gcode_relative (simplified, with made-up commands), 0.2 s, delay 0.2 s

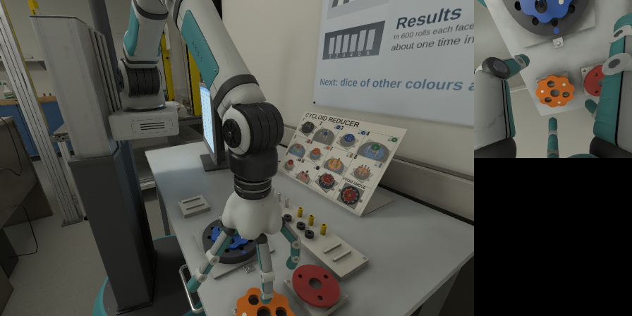R 266 -549 109, 0 0 -100, 54 -84 0, 123, tips 0 -70 147, 113 -37 129, 41 56 147, -41 56 147, -111 -36 131. Base. Camera 162 -835 436, 25 90 -37, 96 -28 -3

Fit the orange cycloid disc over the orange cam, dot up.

G91 G1 X0.5 Y-16.3 Z-8.8 A0.0 B0.0 C4.7 S123.0
